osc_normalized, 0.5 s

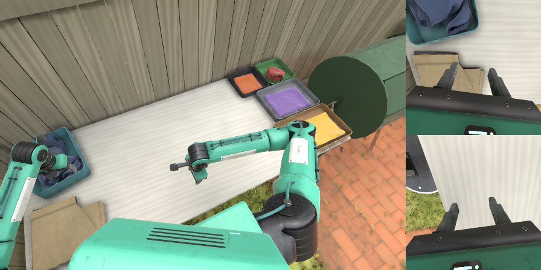R 413 -169 172, 7 7 -100, 100 1 7, 60. L 625 306 238, 12 -2 -99, -22 -98 0, 60. Base. Camera 85 -33 1067, 47 -25 -85, -43 -90 2

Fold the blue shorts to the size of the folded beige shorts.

[0.000, 0.002, 0.001, 0.000, 0.000, 0.000, -0.09, 0.289, 0.310, 0.021, -0.003, -0.018, 0.384, -0.09, 0.000, 0.000, 0.000]
